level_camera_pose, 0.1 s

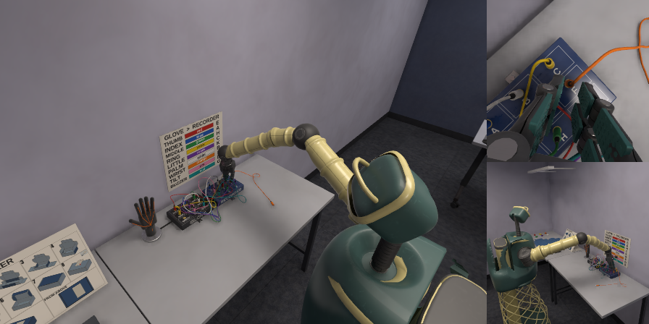R -56 1057 1337, 8 95 29, 97 -1 -23, 22. Base. Camera 1152, 2 58 82, 100 -3 0
R486764584508595529597499477022 B500500500

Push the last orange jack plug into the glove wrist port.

R486753584507596527597499478021
